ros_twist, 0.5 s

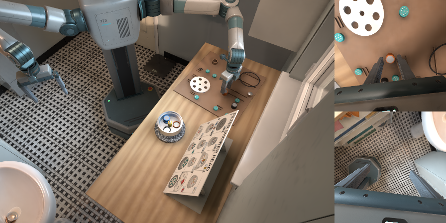R 446 -403 251, 0 0 -100, 0 -100 0, 128. L 580 509 51, 0 0 -100, -38 93 0, 44. Base. Camera 1245 -96 1088, -52 18 -84, 35 94 -1

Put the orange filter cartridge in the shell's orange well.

right_twist: {linear: {x: 0.000, y: 0.000, z: 0.000}, angular: {x: 0.00, y: 0.00, z: 0.00}}
right_gripper: {position: 0.128}
left_twist: {linear: {x: 0.000, y: -0.001, z: -0.030}, angular: {x: 0.00, y: 0.00, z: 0.00}}
left_gripper: {position: 0.044}
cmd_vel: {linear: {x: 0.000, y: 0.000}, angular: {z: 0.000}}
